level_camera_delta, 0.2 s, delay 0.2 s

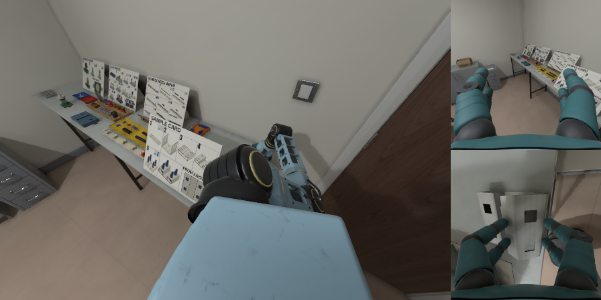R 166 590 547, -30 93 20, 78 36 -51, 54, tips 19 -35 131, 19 35 131, -19 35 131, -19 -35 131. L -421 124 -150, -48 7 88, 88 6 47, 112, tips 19 66 131, 19 -66 131, -19 -66 131, -19 66 131. Base. Head -80 44. Camera 641, 0 70 72, 100 0 0

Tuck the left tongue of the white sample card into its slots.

R498510502489500482501t500500500i500500500m500500500r500500500 L500500500500500500500t500500500r500500500 B500500500
